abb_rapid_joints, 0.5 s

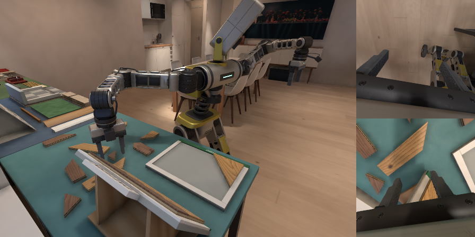R joints 86 136 -86 102 -87 90 158, 77 -622 124, 0 0 -100, 21 98 0, 62. L joints 21 109 -3 118 115 -98 26, 297 396 251, 0 0 -100, 0 -100 0, 110. Torso joints 380. Base. Camera 653 -800 531, -68 59 -44, 66 75 -1
T_ROB_R: MoveAbsJ [86.0,136.2,-86.2,101.6,-86.8,90.3,157.5], vmax, fine, tool0;
T_ROB_R: g_MoveTo 61.8;
T_ROB_L: MoveAbsJ [21.4,108.8,-2.7,118.1,115.0,-98.2,26.0], vmax, fine, tool0;
T_ROB_L: g_MoveTo 110.0;
Set_torso [380.0];
Set_base [0.0,0.0,0.0];

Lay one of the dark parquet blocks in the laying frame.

T_ROB_R: MoveAbsJ [88.7,121.1,-93.9,67.3,-87.2,85.4,138.5], vmax, fine, tool0;
T_ROB_L: MoveAbsJ [21.0,108.9,-2.3,118.0,115.1,-98.3,25.9], vmax, fine, tool0;
